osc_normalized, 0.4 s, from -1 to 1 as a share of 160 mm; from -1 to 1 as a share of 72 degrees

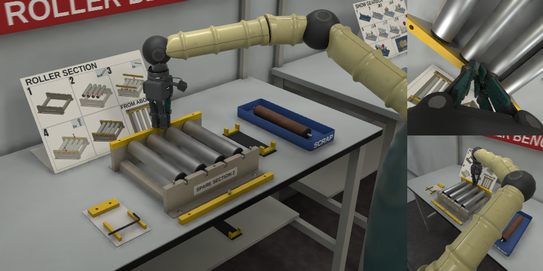R 883 -6 116, 0 0 -100, -23 97 0, 9. Camera -59 959 783, 55 -69 -47, -78 -62 -1

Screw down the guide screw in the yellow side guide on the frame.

[0.008, 0.052, 0.000, 0.002, 0.000, -0.555, 1.00]
